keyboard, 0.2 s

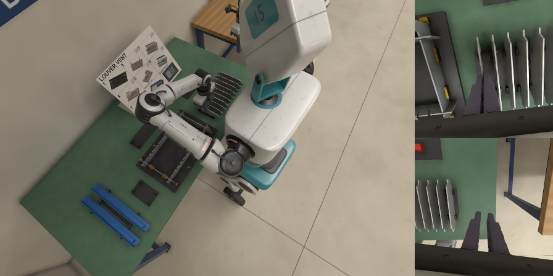R 127 777 857, 1 100 0, 68 0 74, 14. L -69 887 544, 0 100 0, 54 0 84, 2. Base. Camera 929, -7 92 38, 100 7 0

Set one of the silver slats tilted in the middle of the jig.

L> a1 r22 s2 x2
